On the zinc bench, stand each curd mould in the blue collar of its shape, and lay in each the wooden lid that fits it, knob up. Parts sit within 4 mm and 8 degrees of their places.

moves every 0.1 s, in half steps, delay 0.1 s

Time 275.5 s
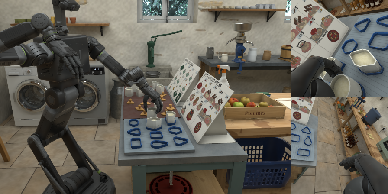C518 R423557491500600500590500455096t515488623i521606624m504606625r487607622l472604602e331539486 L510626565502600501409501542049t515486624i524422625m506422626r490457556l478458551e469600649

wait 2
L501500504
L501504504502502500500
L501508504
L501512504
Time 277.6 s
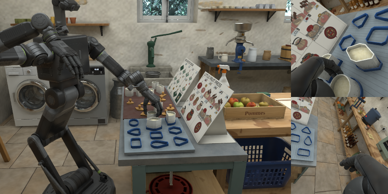C518 R423557491500600500590500455096t515488623i521606624m504606625r487607622l472604602e331539486 L510632565502600502410501543058t515491625i524417626m506418626r490457556l478458551e468602650

L500486502t500502500i500497500m500496500r500502504l501502503
L499466504r500502507l501502506
L501448518500502500500l500500504
L502442547500510500500l500501502
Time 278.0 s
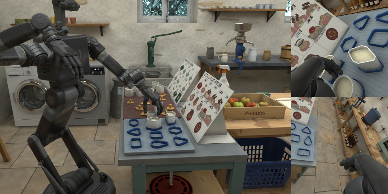C518 R423557491500600500590500455096t515488623i521606624m504606625r487607622l472604602e331539486 L510625567502600502410501544062t515492625i524415626m507414626r490459562l478460556e470600650

L502448580498516500500r500500502l500500502
L500466605499522502500r500500502e512492606
L499480618500524502500r500500502e504490623
L497490620500526502500r500500502l500500501e491488628
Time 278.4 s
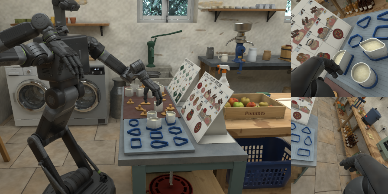C518 R423557492500600500590500455096t515488623i521606624m504606625r487607622l472604602e331539486 L510618588502600502418501557063t515492625i524415626m507414626r490459565l478460558e472599670

L493496619500526500500e479482629
L491498620500526500500l500500501e472472633
L491500618500526502500
L489500618499526502500
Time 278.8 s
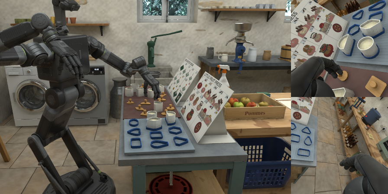C518 R423557492500600500590500455096t515488623i521606624m504606625r487607622l472604602e331539486 L509618609502600501428501570063t515492625i524415626m506414626r490459566l478460559e466593697

L487500621499526502500l501501501
L485500619500526502500
L482500618500526502500
L478500617500526502500
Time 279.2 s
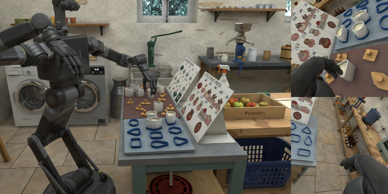C518 R423557492500600500590500455096t515488623i521606624m504606625r487607622l472604602e331539486 L506619633502600501443500582063t515492625i524415626m506414626r490459566l479461560e456577722

L475498614500526502500
L476498607500526502500
L476498603500524502500e472314519
L477498607500522502500e461370510
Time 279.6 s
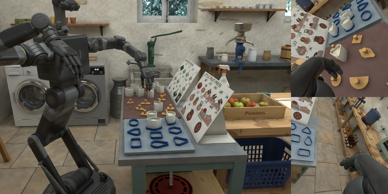C518 R423557492500600500590500455096t515488623i521606624m504606625r487607622l472604602e331539486 L500619656501600501459500591063t515492625i524415626m506414626r490459566l479461560e448540734

L476498611498522500500e444428516
L468498611498524500500e442458517
L464500612500526502500
L462500613500528502500
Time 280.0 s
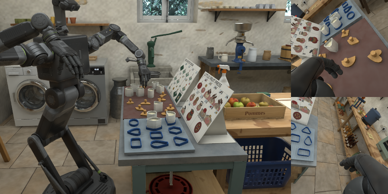C518 R423557492500600500590500455096t515488623i521606624m504606625r487607622l472604602e331539486 L494618678501600500474500597063t515492625i524415626m506414626r490459566l479461560e436528737

L460500609500528502500
L458500610500528502500
L457502606500526502500
L458502601500526502500
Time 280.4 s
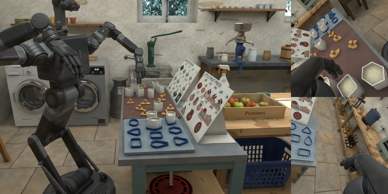C518 R423557492500600500590500455096t515488623i521606624m504606625r487607622l472604602e331539486 L486618701501600499492501600063t515492625i524415626m506414626r490459566l479461560e426526739

L459504591500524502500e473510509
L466508577502520501500
L473516558502514501500
L485524531502508501500
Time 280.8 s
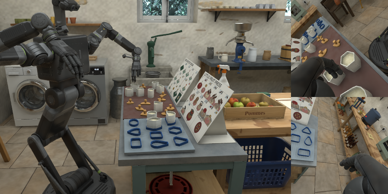C518 R423557492500600500590500455096t515488623i521606624m504606625r487607622l472604602e331539486 L478620718501600499506500600063t515492625i524415626m506414626r490459566l479461560e422527741

L494526510
L500516500
hold
hold
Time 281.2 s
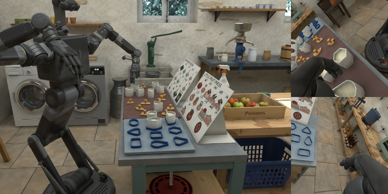C518 R423557492500600500590500455096t515488623i521606624m504606625r487607622l472604602e331539486 L477624719500600500507500600063t515492625i524415626m506414626r490459566l479461560e423528741

hold
hold
hold
L505500495
hold
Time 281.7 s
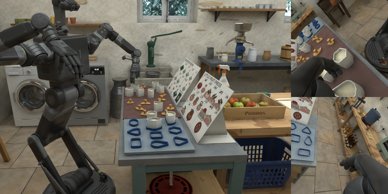C518 R423557492500600500590500455096t515488623i521606624m504606625r487607622l472604602e331539486 L477624719500600500507500600063t515492625i524415626m506414626r490459566l479461560e423528741

L503500495
hold
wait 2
L501506498
L502514500
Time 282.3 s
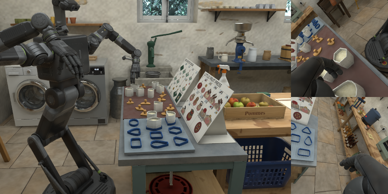C518 R423557492500600500590500455096t515488623i521606624m504606625r487607622l472604602e331539486 L477624719500600500507500600063t515492625i524415626m506414626r490459566l479461560e424529741

L504524499
L502530500t500498500i499502500m500503500
L501532498t500492500i499508500m500509500
L501528498t500488500i500511500m500512500
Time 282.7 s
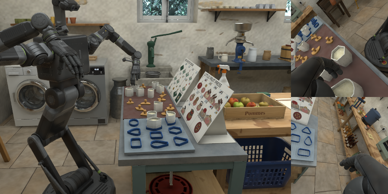C518 R423557492500600500590500455096t515488623i521606624m504606625r487607622l472604602e331539486 L477630719500600500507500600057t515490625i524418626m506418626r490459566l479461560e426532741

L501520498t500489500i500512500m500513500
L501514498t500490500i500513500m500513500
L502508500t500501500i500504500m500502499
Lt501492499i499502499m500503498r500500499l500500499
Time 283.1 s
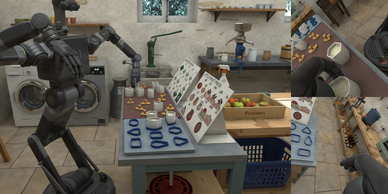C518 R423557492500600500590500455096t515488623i521606624m504606625r487607622l472604602e331539486 L478633718500600500507500600042t515484625i524428626m507427627r490459566l479461560e428533741

Lt501483497i499504498m499505497r500500497l500500497
Lt502479496i499507498m499508498l501500497
Lr500500497
Lt502480496i499510498m500511497r500500497l501499497
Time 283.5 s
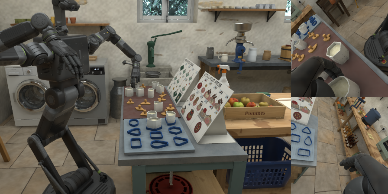C518 R423557492500600500590500455096t515488623i521606624m504606625r487607622l472604602e331539486 L478634719500600500507500600041t515483624i524427625m506426625r490460563l479461557e428533741

hold
L501500498r500500497l500500498
L501490498r500500497l500500498
L500476500
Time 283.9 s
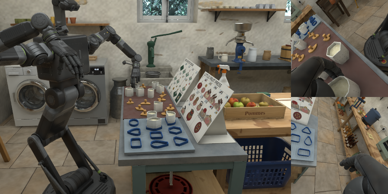C518 R423557492500600500590500455096t515488623i521606624m504606625r487607622l472604602e331539486 L478634719500600500507500600041t515483624i524427625m506426625r490460560l479460554e428533741

L502456500
L501440498r499499498l500499498
L500432498
L500430498
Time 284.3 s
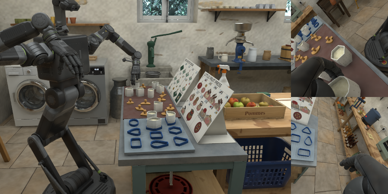C518 R423557492500600500590500455096t515488623i521606624m504606625r487607622l472604602e331539486 L478625719500600500507500600041t515483624i524427625m506426625r490459557l479460552e423528741

L501438498t501480496r500498499l500499499
L501452498
L501472498
hold
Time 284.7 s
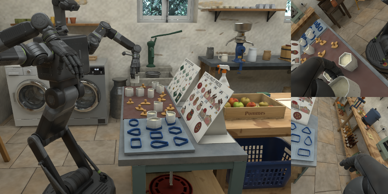C518 R423557492500600500590500455096t515488623i521606624m504606625r487607622l472604602e331539486 L477613719501600500507500600041t515483624i524427625m506426625r490457556l478458551e419525740

hold
hold
B502497500
B508487500
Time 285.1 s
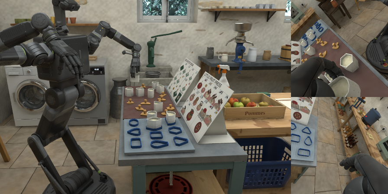C518 R423557492500600500590500455096t515488623i521606624m504606625r487607622l472604602e331539485 L478613719500600500507500600041t515483624i524427625m506426625r490457556l478458551e419525740

B517474499
B525462499
B530454498
B531451498
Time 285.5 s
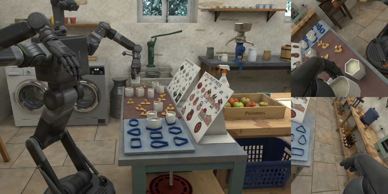C518 R425558471500600500589500455096t515488623i521606624m504606625r487607622l472604602e332539469 L480613698500600500508500600041t515483624i524427625m506426625r490457556l478458551e421524723

B529455498
B523463499
B515476500
B506489500
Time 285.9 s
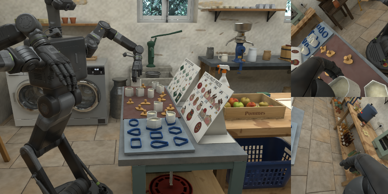C518 R426558454500600501589500455096t515488623i521606624m504606625r487607622l472604602e334539450 L482612681500600501508499600041t515483624i524427625m506426625r490457556l478458551e423525704

hold
hold
hold
hold
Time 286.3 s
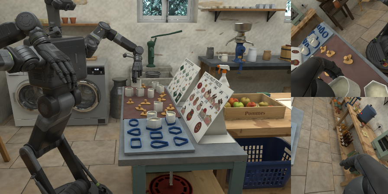C518 R426556457500600499589500455096t515488623i521606624m504606625r487607622l472604602e333539450 L482613683500600500508500600041t515483624i524427625m506426625r490457556l478458551e423525704

hold
hold
hold
hold
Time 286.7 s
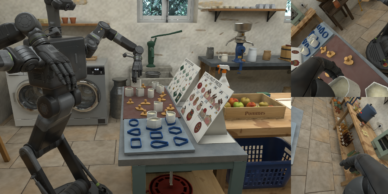C518 R426557455500600500589500455096t515488623i521606624m504606625r487607622l472604602e333539450 L482613682500600500508500600041t515483624i524427625m506426625r490457556l478458551e423525704

L505500480500498500500
R501500498 L509500454500496500500
L514498424500494500500
L517498405500494500500
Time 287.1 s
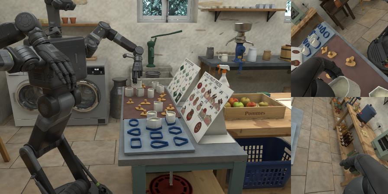C518 R426557456500600500589500455096t515488623i521606624m504606625r487607622l472604602e333539450 L483613674500600500505500600041t515483624i524427625m506426625r490457556l478458551e424525704

L520498390500492500500
L521498385500490500500
L522498383500490500500
L522498381500490498500
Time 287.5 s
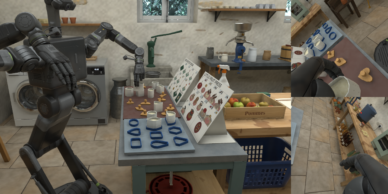C518 R426557455500600500589500455096t515488623i521606624m504606625r487607622l472604602e333539450 L488613648500600501498499600041t515483624i524427625m506426625r490457556l478458551e431527703

L520498384500490498500
L520498384498490499500
L522498381498490500500
L522498383500490500500
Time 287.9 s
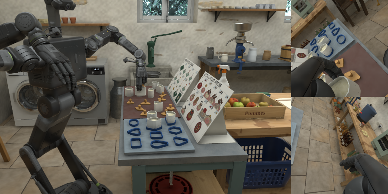C518 R426557455500600500589500455096t515488623i521606624m504606625r487607622l472604602e333539450 L491614628500600501493499600041t515483624i524427625m506426625r490457556l478458551e442534701

L522498383500490498500
L520498384500490498500
L520496384500490500500t500480496m500510498
L523496385500490500500
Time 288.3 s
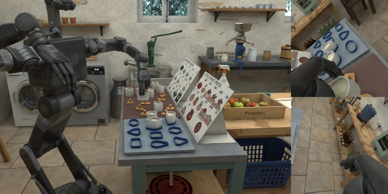C518 R426557455500600500589500455096t515488623i521606624m504606625r487607622l472604602e333539450 L495614604500600501486499599041t515483624i524427625m507426625r490457556l478458551e457555694

L522498383500490498500
L520498384500490498500
L520498384500490498500
L520498384500490498500
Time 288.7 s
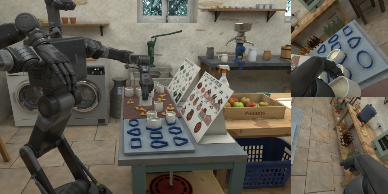C518 R426557455500600500589500455096t515488623i521606624m504606625r487607622l472604602e333539450 L500613580501600501479499598041t515482624i524427625m507426626r490457556l478458551e471574676

L518498384500490498500
L519498386500490500500
L519498386500492500500
L519498388500492498500
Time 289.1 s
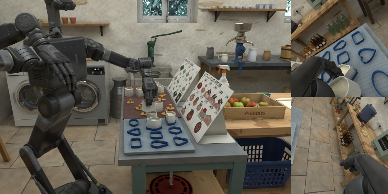C518 R426557455500600500589500455096t515488623i521606624m504606625r487607622l472604602e333539450 L504613553500600501472499596041t515482624i524427625m507426626r490457556l478458551e481583653

L521498385500490498500
L521498385498490499500
L519498388498490499500
L519498388500490498500
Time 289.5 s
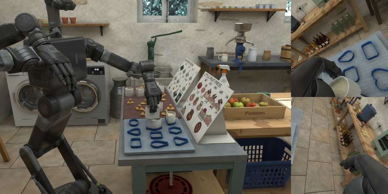C518 R426557455500600500589500455096t515488623i521606624m504606625r487607622l472604602e333539450 L508613532501600501466499594041t514482624i524427625m507426626r490457556l478458551e485585629

L519502388500492498500
L520506390500492498500
L519516396498492499500
L518526407498492499500t502480496
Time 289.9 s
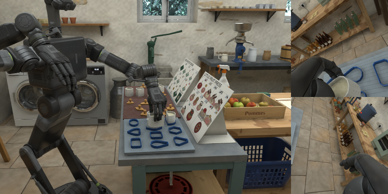C518 R426558455500600500589500455096t515488623i521606624m504606625r487607622l472604602e333539450 L512615509501600502461499592041t514482624i524427625m507426626r490457556l478458551e483582605

L513540431498494499500
L509546454500496498500
L505546480
L503536495498498499500
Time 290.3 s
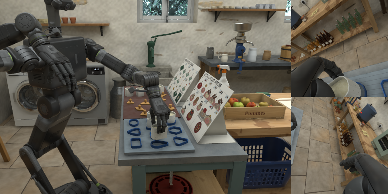C518 R426557455500600500589500455096t515488623i521606624m504606625r487607622l472604602e333539450 L514625497501600502458499591041t515483624i524427625m507426626r490457556l478458551e479581593

L501522504
hold
hold
hold
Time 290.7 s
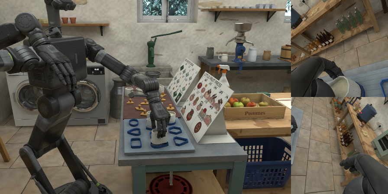C518 R426557455500600500589500455096t515488623i521606624m504606625r487607622l472604602e333539450 L514627497501600501457500590041t515483624i524427625m507426626r490457556l478458551e478583593

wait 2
L500496506e504494501
Le505494505
L500496506
L497498505
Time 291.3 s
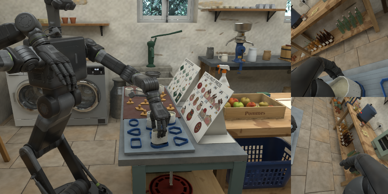C518 R426558455500600500589500455096t515488623i521606624m504606625r487607622l472604602e333539450 L514627498501600501457500590041t515483624i524427625m507426626r490457556l478458551e479582594

hold
hold
L500500502501500496500
L500502500500498494500
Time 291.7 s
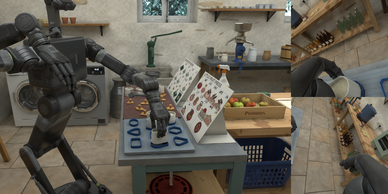C518 R426557455500600500589500455096t515488623i521606624m504606625r487607622l472604602e333539450 L514627498502600501457500590041t515483624i524427625m507426626r490457556l478458551e479582594

L498506499
L499510502
L499514504
L499514502
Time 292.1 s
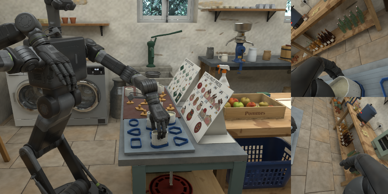C518 R426557455500600500589500455096t515488623i521606624m504606625r487607622l472604602e333539450 L514630498504600501456500590041t515483624i524427625m507426626r490457556l478458551e478584594

L499512502
L499508502t503480496m499511497
L500504502
hold
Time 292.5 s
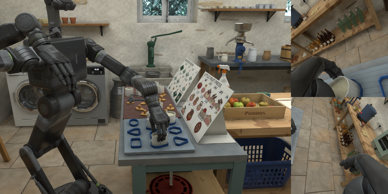C518 R426557455500600500589500455096t515488623i521606624m504606625r487607622l472604602e333539450 L514632498504600501456501590041t516483625i524427625m506427626r490457556l478458551e478585594

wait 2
Lt500490499i500505500m500505499
Lt500499500i500500501m500501500
Lt500501500i500499500m500499500
Lt500501500i500498500m500498500
Lt500502500i500498499m500498500
Lt500502500i500497500m500497500
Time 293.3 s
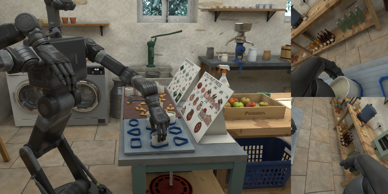C518 R426557455500600500589500455096t515488623i521606624m504606625r487607622l472604602e334539450 L514632497504600501456500590045t516485625i524425626m506425626r490457556l478458551e478584593

Lt500503500m500497500
Lt500501500i500497500m500497500r500500503l500501503
Lt499499500r500501504
Lr500503505l501502506
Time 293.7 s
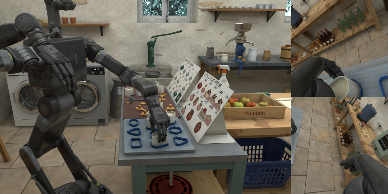C518 R426557455500600500589500455096t515488623i521606624m504606625r487607622l472604602e334539450 L514632497504600501456500590051t516487625i524422626m506421626r490457558l478459552e478585593

L499486502t499501500i500497500m500497499r500502505l500501504
L499466502m500498499r500500504l500500503
L501448518500498498500r500499503l500500502
L505442546500496500500r500500502
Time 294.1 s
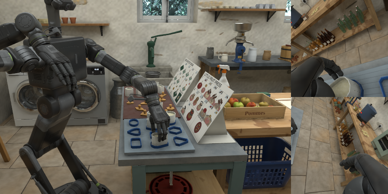C518 R426557455500600500589500455096t515488623i521606624m504606625r487607622l472604602e333539450 L514628498504600501456501590054t515487625i524419625m506419625r490459564l478460557e479583595

L511450578500494500500t500505500i500495500m500495500r500500502l501500501
L513464602500492500500t500509500i500491500m500491500r500501501l501500501
L511480617500490502500
L509490617500490502500e512508606
